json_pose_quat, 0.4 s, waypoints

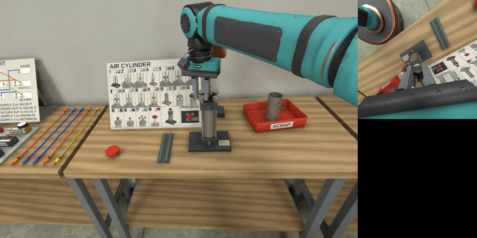R 562 168 226, 0 0 -100, 55 84 0, 24. Base. Camera -18 317 539, 83 -10 -56, -17 -98 -9
{"arm": {"position": [0.562, 0.168, 0.226], "rotation": [0.000, -0.286, -0.958, -0.001], "gripper": 0.024}, "base": [0.000, 0.000, 0.000]}

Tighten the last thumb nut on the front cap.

{"arm": {"position": [0.565, 0.170, 0.227], "rotation": [0.000, -0.736, -0.677, 0.000], "gripper": 0.016}}
